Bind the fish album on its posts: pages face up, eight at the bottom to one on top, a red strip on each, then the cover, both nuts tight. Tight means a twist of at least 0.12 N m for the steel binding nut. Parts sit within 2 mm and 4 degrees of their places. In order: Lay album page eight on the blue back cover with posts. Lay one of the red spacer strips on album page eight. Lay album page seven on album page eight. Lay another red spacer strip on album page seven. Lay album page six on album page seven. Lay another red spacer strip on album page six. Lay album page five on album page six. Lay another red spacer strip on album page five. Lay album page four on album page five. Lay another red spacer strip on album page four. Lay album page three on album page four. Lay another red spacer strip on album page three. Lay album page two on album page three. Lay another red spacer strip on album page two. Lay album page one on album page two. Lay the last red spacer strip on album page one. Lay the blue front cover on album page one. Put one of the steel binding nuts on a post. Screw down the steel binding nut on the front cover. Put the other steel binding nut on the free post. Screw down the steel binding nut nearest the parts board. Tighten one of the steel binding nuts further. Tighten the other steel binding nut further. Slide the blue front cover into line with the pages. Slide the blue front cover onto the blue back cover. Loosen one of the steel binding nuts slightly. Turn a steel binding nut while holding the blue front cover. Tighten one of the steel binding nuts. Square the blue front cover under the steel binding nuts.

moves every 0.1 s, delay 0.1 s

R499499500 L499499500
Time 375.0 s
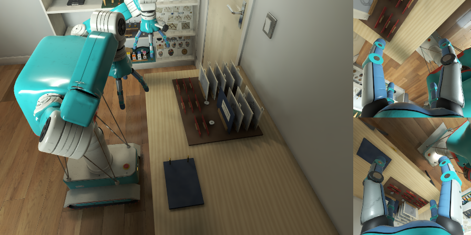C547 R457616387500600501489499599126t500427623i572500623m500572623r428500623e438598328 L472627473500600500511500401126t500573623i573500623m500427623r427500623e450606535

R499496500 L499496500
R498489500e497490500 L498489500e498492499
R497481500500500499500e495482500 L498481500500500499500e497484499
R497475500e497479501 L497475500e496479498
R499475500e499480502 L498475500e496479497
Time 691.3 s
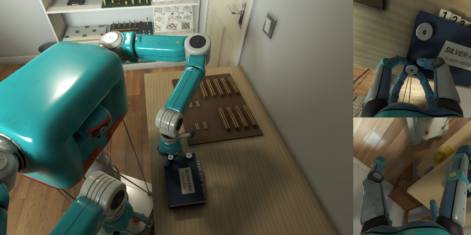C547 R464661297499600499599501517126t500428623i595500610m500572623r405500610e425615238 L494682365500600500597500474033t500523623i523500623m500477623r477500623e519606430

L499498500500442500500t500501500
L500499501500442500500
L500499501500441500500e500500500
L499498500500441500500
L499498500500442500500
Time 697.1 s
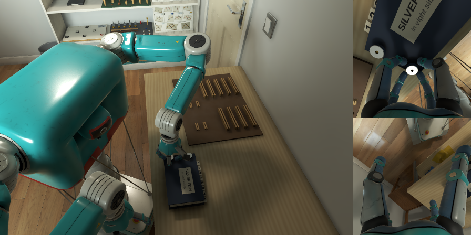C547 R464661297499600499599501517126t500428623i595500610m500572623r405500610e425615238 L494682365500600500491500400034t500523623i523500623m500476623r476500624e519605430

L499498501500496500500
L499498501500475500500
L500498500500453500500e500500500
L500498500500443500500
L499498500500441500500
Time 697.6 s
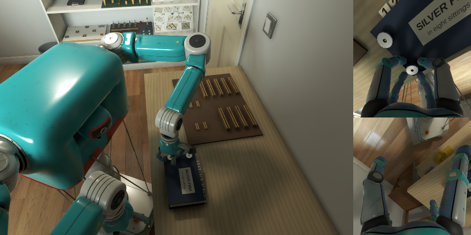C547 R464661297499600499599501517126t500428623i595500610m500572623r405500610e425615238 L494682365500600500538500408035t500524623i524500623m500476623r476500624e519605430

L499498501500441500500
L499497500500441500500e500500500
L499497500500441500500
L499498500500442500500
L499499501501441500500e500501499
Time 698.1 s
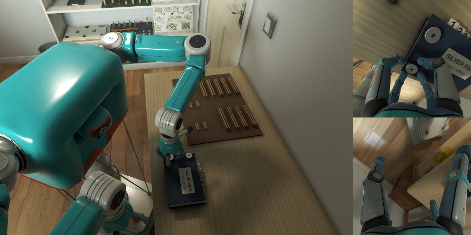C547 R464661297499600499599501517126t500428623i595500610m500572623r405500610e425615238 L494682365500600500600500495035t500524623i524500623m500476623r476500624e519606430

L499498501501441500500
L499498500500441500500
L499498500500441500500
L500498500500442500500e500499500
L500498500500442500500
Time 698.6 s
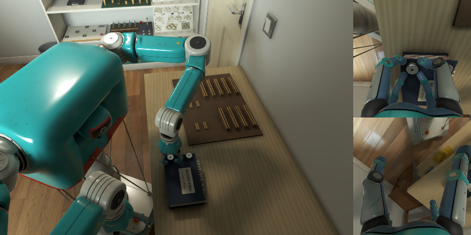C547 R464661298499600499599501517126t500428623i595500610m500572623r405500610e425615238 L494682365500600500548500588035t500524623i524500623m500476623r476500624e519607431

L499498500500441500500
L499499501500441500500
L499498500500441500500
L499498500501441500500
L499499500501441500500e500500499
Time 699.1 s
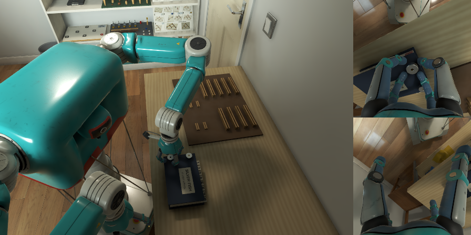C547 R464661297499600499599501517126t500428623i595500610m500572623r405500610e425615238 L494682365500600500442500581035t500524623i524500623m500476623r476500624e519608431

L500498500500442499500
L500498500500442499500
L499498501500441500500t500496500i496500500m500503500r505500499
L499498501500441500500t500495500i495500500m500504500r506500499
L499498500500445500500t500495500i495500500m500504500r506500500e500500500
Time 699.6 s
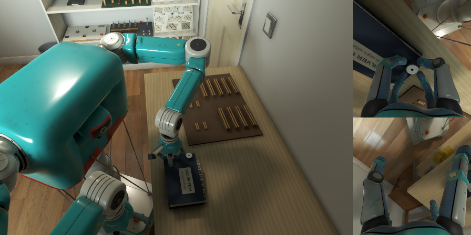C547 R464661297499600499599501517126t500428623i595500610m500572623r405500610e425615238 L494682365500600500401500483032t500522623i523500623m500477623r478500623e519610431

L499499500500466500500t500495500i495500500m500504500r505500500
L499498500500488500500t500495500i495500500m500504500r505500500
Lt500497500i495500500m500504500r506500500
L500498501500504500500t500501500i499500500m500505501r500500499
L500499501500525500500t500494497i491500496m500507497r509500496
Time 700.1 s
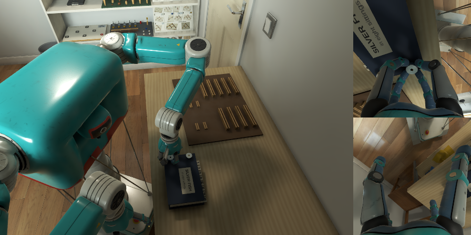C547 R464661297499600499599501517126t500428623i595500610m500572623r405500610e425615238 L494682365500600500417500445023t500517624i518500624m500481623r483500624e519610431

L500499500500547500500t500488494i483500491m500514492r516500491
L499499500500557500500t500483491i477500487m500519488r522500487
L499498500499559500500i479500488e500495500
L499498500499560500500t500485492r521500488
L499498500500559500500
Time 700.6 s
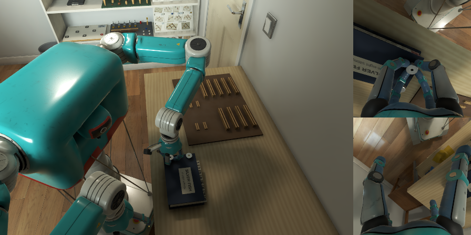C547 R464661298499600499599501517126t500428623i595500610m500572623r405500610e425615238 L494682365500600500406500533019t500516623i516500623m500483622r484500623e519609431

L499498500500559500500
L499498500500559500500e500495500
L499498500500559500500
L499498500500559500500
L499498500499559500500
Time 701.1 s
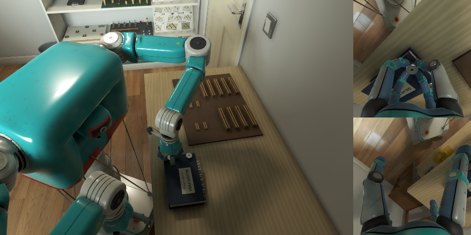C547 R464661297499600499599501517126t500428623i595500610m500572623r405500610e425615238 L494682365500600500489500599019t500516623i516500623m500484622r484500623e519608431

L499498500499559500500e500496500
L499498500500559500500i479501488r520501489
L499498500500559500500
L499498500500559500500e500497500
L499498500500559500500i479501488r520501489
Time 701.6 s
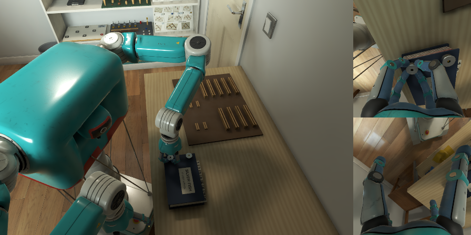C547 R464661297499600499599501517126t500428623i595500610m500572623r405500610e425615238 L494682365500600500585500553019t500516623i516500623m500484622r484500623e519607431

L499498500500559500500i479501488r520501489
L499498500499559500500i479501488r520501489e500496500
L499498500499559500500i479502488r520502489
L499498500500559500500i479502488r520502489
L499498500500559500500i479502488r520502489
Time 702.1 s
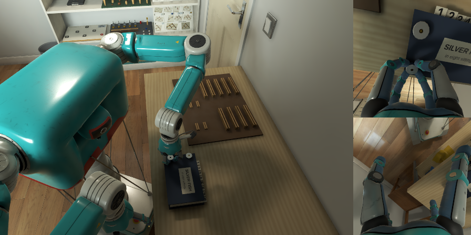C547 R464661297499600499599501517126t500428623i595500610m500572623r405500610e425615238 L494682365500600500584500446019t500516623i516500623m500484622r484500623e519605430

L499498500500559500500i479502488r520502489e500498500
L499498500500559500500i479502488r520502489
L499498500500555500500i479502488r520502489
L499498501500534500500i479502488r520502489e500498500
L499498501500512500500i479502488r520502489
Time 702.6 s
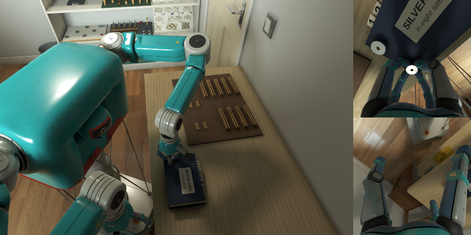C547 R464661298499600499599501517126t500428623i595500610m500572623r405500610e425615238 L494682365500600500496500400019t500516623i516500623m500483622r484500623e519605430

Li479502488r520502489
Li479502488r520502489
Lt500488495i484502492m500514493r515502493
Lt500496498i494501498m500505498r505501498
Lt500501500i501500500m500499500r499500500
L500498500t500502500i502500500m500498500r498500500
Lt500503500i503500500m500497500r497500500
Lt500504500i504500500m500496500r496500500
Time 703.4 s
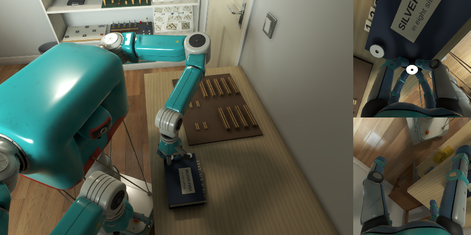C547 R464661297499600499599501517126t500428623i595500610m500572623r405500610e425615238 L494682365500600500492500400024t500518623i519500623m500481623r482500623e519605430

Lt500505500i505500500m500494500r495500500
L499498500m500496500
Lr497500500
Lt500501500
L499498501500496500500
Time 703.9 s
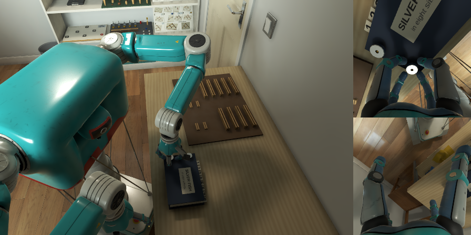C547 R464661297499600499599501517126t500428623i595500610m500572623r405500610e425615238 L494682365500600500492500400034t500524623i523500623m500476623r476500623e519605430

L499498501500475500500
L500499500500453500500
L500499500500444500500e500500500
L499498500500442500500
L499497500500441500500
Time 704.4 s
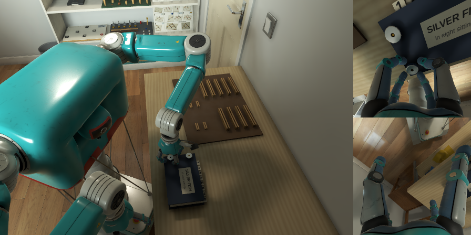C547 R464661297499600499599501517126t500428623i595500610m500572623r405500610e425615238 L494682365500600500558500418034t500524623i524500623m500476623r476500623e519605430

L499498500500441500500
L499498500500441500500
L499498500501442500500e500500499
L499498501501441500500
L499499500500441500500
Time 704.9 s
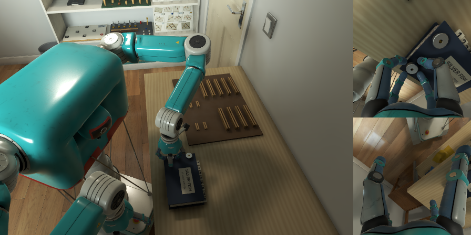C547 R464661298499600499599501517126t500428623i595500610m500572623r405500610e425615238 L494682365500600500599500516034t500524623i524500623m500476623r476500623e519606430

L499499500500441500500
L499498501501441500500e500500500
L500498500501441500500
L500498500500441499500
L499499501500441499500
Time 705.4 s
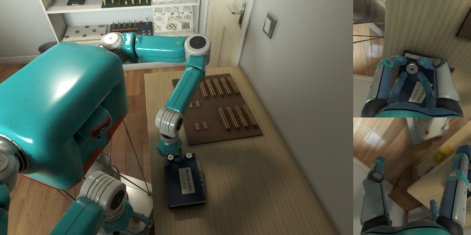C547 R464661297499600499599501517126t500428623i595500610m500572623r405500610e425615238 L494682365500600500527500596034t500524623i524500623m500476623r476500623e519607431

L499498500500442500500e500500500
L499498500500442500500
L499498500500441500500
L499498500500441500500
L500498500500441500500
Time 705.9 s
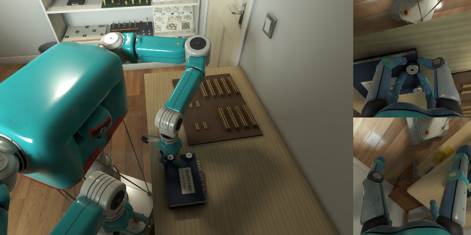C547 R464661297499600499599501517126t500428623i595500610m500572623r405500610e425615238 L494682365500600500426500567034t500524623i524500623m500476623r476500623e519608431

L500498501500441500500e500501501
L499498501500441500500t500495500i495500500m500503501r504500500
L499498500501441500500t500494500i494500500m500504501r505500500
L499498500501445500500t500494500i494500500m500505500r505500500
L499498500500467500500t500494500i494500500m500506500r505500500
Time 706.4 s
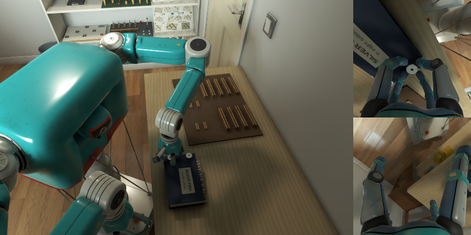C547 R464661297499600499599501517126t500428623i595500610m500572623r405500610e425615238 L494682365499600500407500463028t500519623i520500624m500478624r479500623e519610431

L499499501500488499500t500494500i494500500m500506500r505500500
L500499501500498499500t500499500i499500500m500506500r505500500
L500499501500505500500t500496498i494500497m500505498r504500498
L500499501500525500500t500490495i485500493m500513493r512500494e500496500
L499499500500547500500t500484491i478500487m500520488r519500489
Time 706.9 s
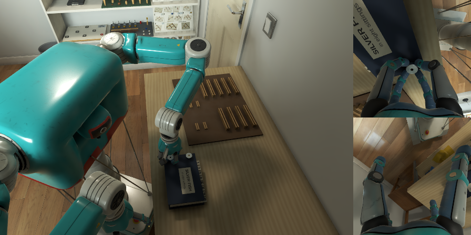C547 R464661297499600499599501517126t500428623i595500610m500572623r405500610e425615238 L494682365500600500412500452021t500517624i517500624m500482624r483500624e519610432

L499499500500557500500
L500498501500559500500t500487493i482500490m500517491r516500491
L500498501500559500500t500486492i480500489m500519489r518500490e500495500
L500498500500559500500t500484491i478500487m500521488r520500489
L500498500500559500500
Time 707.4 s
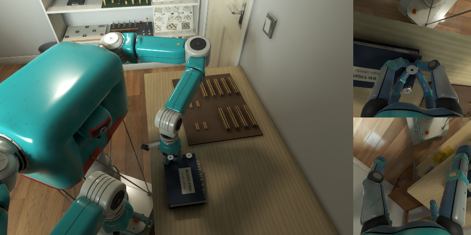C547 R464661297499600499599501517126t500428623i595500610m500572623r405500610e425615238 L494682365500600500416500554019t500516623i516500623m500483623r484500623e519609431

L500498500500558500500t500485492e500496500
L499498500500559500500t500489495i484500492m500515493r514500493
L499498500500559500500
L499498500500559501500e500497499
L499498500500559501500t500488494
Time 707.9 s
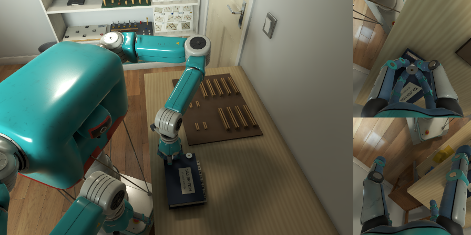C547 R464661298499600499599501517126t500428623i595500610m500572623r405500610e425615238 L494682366500600500512500599019t500516623i516500623m500483623r483500623e519607431

L499498500499559500500i484501492r514501493
L499498500499559500500t500487493i482501491m500517491r516501492e499497498
L499498500500559500500i483501491m500516491r515501492
L499499499500559500500t500488494i484501492m500515492r514501493
L499499500500559500500i484501492r514501493
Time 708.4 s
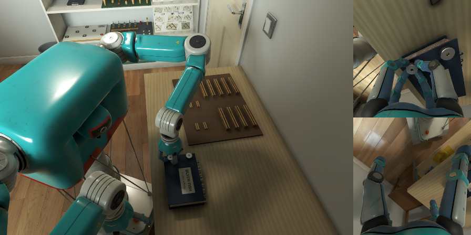C547 R464661297499600499599501517126t500428623i595500610m500572623r405500610e425615238 L494682366500600500595500532019t500516623i516500623m500483623r483500623e519606430

L498498500499559500500t500487493i482501490m500517491r516501492e500497500
L498498500500559500500t500489494i484501491m500515492r514501493
L498498500500559500500t500487493i482501490m500517491r516501492
L498498500500559500500t500485493i480501489m500519490r518501491e500497500
L499498500500559501500t500484491i478501487m501521488r520501489
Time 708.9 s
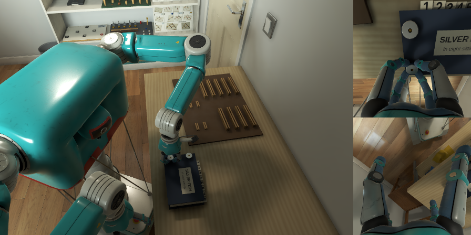C547 R464661297499600499599501517126t500428623i595500610m500572623r405500610e425615238 L494682365500600500570500429019t500516623i516500623m500483623r484500623e519606430

L499499500500559501500i478501487r520501489
L499498501499555500500i478501487r519501489e500499501
L499498501499534500500t500485492i478501488r519501489
L499498501500512500500t500487493i481501490m501518490r517501491
Lt500489494i484501492m501515492r513501493
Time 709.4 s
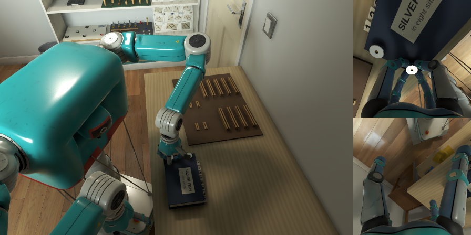C547 R464661297499600499599501517126t500428623i595500610m500572623r405500610e425615238 L494682365500600500491500400019t500515623i516500623m500483623r484500623e519605430

Lt500488494i483501491m501516492r514501493
Lt500490496i486501494m501513494r512501495
Lt500496498i495500498m500505498r504500498
L499498501500496500500t500501500i501500500m500499500r499500500
L499498501500475500500t500502500i502500500m500498500r498500500
L499499500501453499500t500503500i503500500m500497500r497500500
L499499500501443499500t500503500i504500500m500496500r496500500e500498499
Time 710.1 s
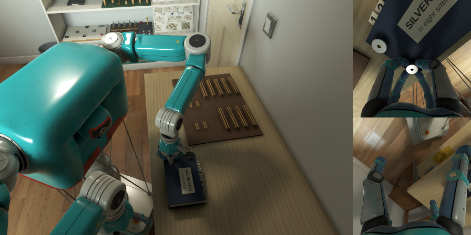C547 R464661297499600499599501517126t500428623i595500610m500572623r405500610e425615238 L494682365500600500517500401024t500518624i519500624m500481623r481500623e519605430

L499498500500442500500t500506499i506500499m500495500r494500500
L500498500500441500500r496500500
L500499501500441499500t500503500i503500500
L499498500500441499500i501500500e500501499
L499498500500441500500
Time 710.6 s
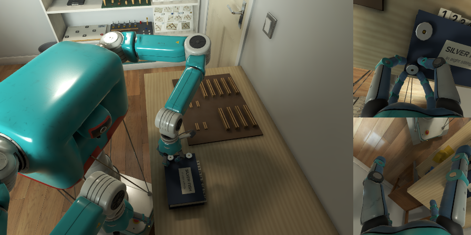C547 R464661297499600499599501517126t500428623i595500610m500572623r405500610e425615238 L494683366500600500596500472035t500524623i524500623m500476623r476500623e519606430

L499498500500441500500
L499498500500441500500
L499498500500441500500e500500500
L500498500500441499500
L500498500501441499500
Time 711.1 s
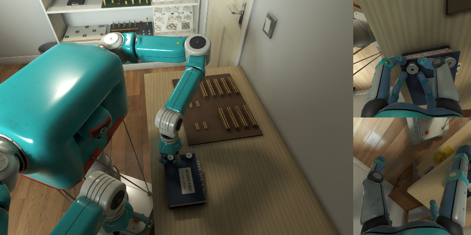C547 R464661297499600499599501517126t500428623i595500610m500572623r405500610e425615238 L494682365500600500567500575035t500524623i524500623m500476623r476500623e519607430

L499499501500441500500
L499498501500441500500e500501501
L499498500500441500500
L499498500500442499500
L499499500500441499500
